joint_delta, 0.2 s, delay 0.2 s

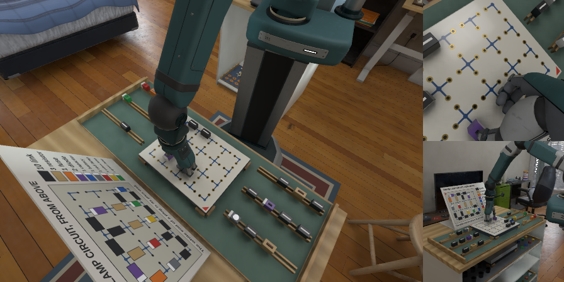R joints 13 56 92 32 -93, 551 -144 65, -9 -60 -80, 13 79 -60, 29, tips 15 34 125, 23 77 99, 5 79 104. Torso joints 716. Base. Camera 785 68 599, -53 -20 -83, -43 90 5

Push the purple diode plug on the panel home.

R502507497499498496t501505499i500500500m500500500 B500500500
